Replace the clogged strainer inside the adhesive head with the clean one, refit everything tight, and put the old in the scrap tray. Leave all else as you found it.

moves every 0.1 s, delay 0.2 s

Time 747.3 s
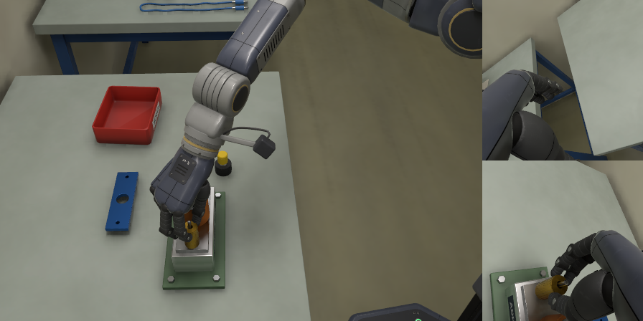C545 R480663368500600500433500426015t514531624i525562625m505561625r490542556l478542551e529579452 L532623268500600500598500518096t515512623i521394624m504394625r487393622l472396602e601628242

R500500500500529500500e493505491
R500500500500536500500
R500500500499541500500e487513482
R499500500500547500500
R499500501501552500500e480513461
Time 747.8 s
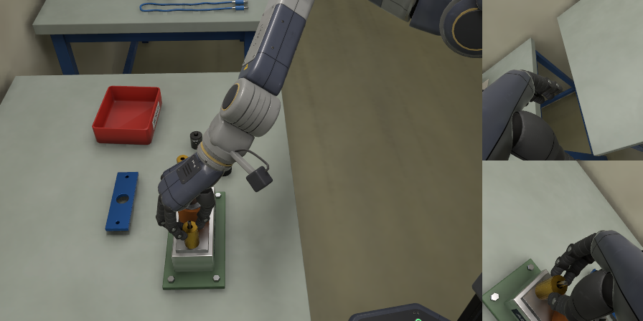C545 R480663368500600499403500477015t514531624i525562625m505561625r490542556l478542551e524580445 L532623269500600500598500518096t515512623i521394624m504394625r487393622l472396602e601629243

R499500501500555500500
R499500501501557500500e484516453
R499499501501557500500
R500499502501556500500e492519455
R500500502500556500500t508530488m500489495r500501499
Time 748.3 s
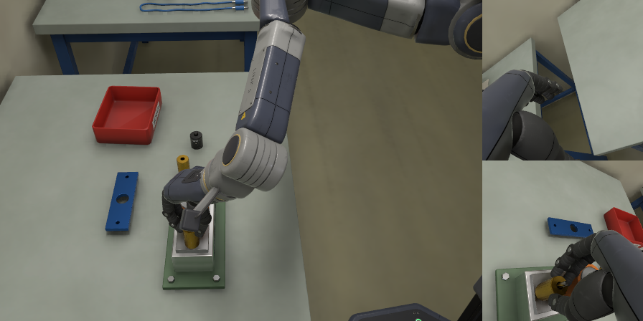C545 R480663368500600499431500572015t513530625i524561625m505561625r490542556l478542551e516589422 L532623268500600500598500518096t515512623i521394624m504394625r487393622l472396602e601628242

R500500502500555499500t507526491i497489496m500490496e499518465
R501500502500536499500t504511497i499495498m500496498r500501500
R501500502500511499500t500499500i500501500m501500500r500499500
R501499503500488499500t500498500i500501500m500501500
R500499503500470499500t500497500i500503500m500502500
